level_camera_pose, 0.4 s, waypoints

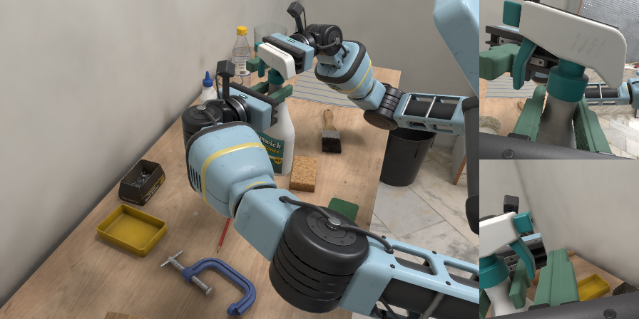R 29 383 793, -77 0 -64, -64 0 77, 0. L 79 407 743, 67 1 74, 74 0 -67, 30. Camera 1594, 0 62 78, 100 0 0
R507596448423500436436500577000 L520602436567501574574500433030

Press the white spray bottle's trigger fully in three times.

R511596442423500436436500577000 L520601436567501575575500433001
